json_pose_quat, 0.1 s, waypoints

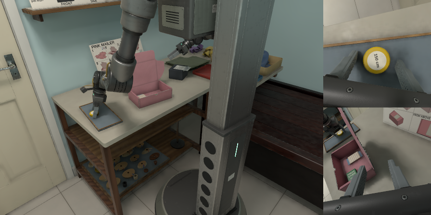R 540 -206 207, 35 77 -53, 88 -46 -9, 44. L 501 374 26, 12 34 -93, 94 -35 0, 76. Base. Camera -575 685 676, 69 -50 -52, -60 -80 -3
{"right": {"position": [0.540, -0.206, 0.207], "rotation": [0.285, -0.760, -0.434, -0.392], "gripper": 0.044}, "left": {"position": [0.501, 0.374, 0.026], "rotation": [0.105, -0.807, -0.562, -0.149], "gripper": 0.076}, "base": [0.000, 0.000, 0.000]}

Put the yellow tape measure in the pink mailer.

{"right": {"position": [0.541, -0.207, 0.207]}, "left": {"position": [0.502, 0.374, 0.025], "rotation": [0.106, -0.807, -0.562, -0.147], "gripper": 0.044}}
